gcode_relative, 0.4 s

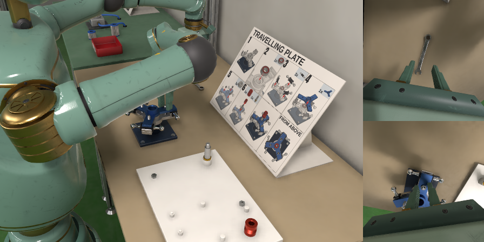R 430 68 84, 1 0 -100, 46 -89 0, 22. L 646 329 94, 0 -1 -100, -99 -13 0, 44. Base. Camera 107 -796 640, 33 76 -56, 92 -40 0

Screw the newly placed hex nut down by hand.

T1 G91 G1 X-0.3 Y0.5 Z-0.6 A0.0 B0.0 C0.0 S16.5
